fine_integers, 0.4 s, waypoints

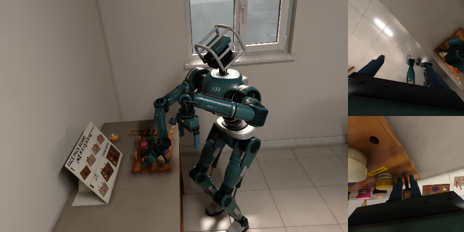R 574 -36 52, 44 -46 -77, 73 69 0, 20. L 470 299 351, 0 0 -100, 0 -100 0, 110. Base. Camera 990 1153 1017, -42 -78 -47, -85 51 -9
57422,-3565,5183,9790,22807,-3549,1954,46952,29916,35085,-31415,-1,4,11000,0,0,0

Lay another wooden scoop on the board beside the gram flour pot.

55068,-1778,9885,9753,22757,-3612,1954,46950,29917,35088,-31415,-1,3,11000,7,13,1
